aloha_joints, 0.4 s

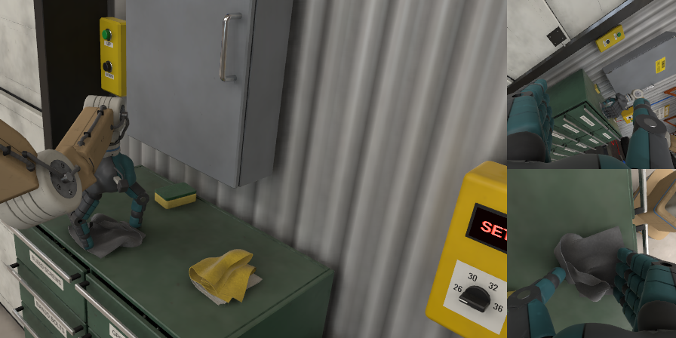R joints 25 30 71 29 -97 -122, 540 -434 26, 1 -1 -100, -50 87 -1, 97, tips 0 -65 180, 43 58 183, 14 58 183, -14 58 183, -43 58 183. L joints 32 17 33 114 -74 35, 646 133 100, 42 -91 -3, -44 -23 87, 156, tips 0 96 180, 43 -93 184, 14 -93 184, -14 -93 184, -43 -93 184. Torso joints 740. Camera -474 -667 634, 91 -8 -40, -4 -99 9
[0.559, 0.300, 0.577, 1.998, -1.286, 0.618, 1.00, 0.000, 0.096, 0.180, 0.043, -0.093, 0.184, 0.014, -0.093, 0.184, -0.014, -0.093, 0.184, -0.043, -0.093, 0.184, 0.441, 0.527, 1.245, 0.504, -1.695, -2.129, 0.62, 0.000, -0.065, 0.180, 0.043, 0.058, 0.183, 0.014, 0.058, 0.183, -0.014, 0.058, 0.183, -0.043, 0.058, 0.183, 0.740]

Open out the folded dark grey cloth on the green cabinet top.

[0.560, 0.300, 0.575, 1.997, -1.286, 0.618, 1.00, 0.000, 0.096, 0.180, 0.043, -0.092, 0.184, 0.014, -0.092, 0.184, -0.014, -0.092, 0.184, -0.043, -0.092, 0.184, 0.438, 0.520, 1.241, 0.488, -1.688, -2.131, 0.54, 0.000, -0.054, 0.180, 0.043, 0.052, 0.183, 0.014, 0.052, 0.183, -0.014, 0.052, 0.183, -0.043, 0.052, 0.183, 0.740]
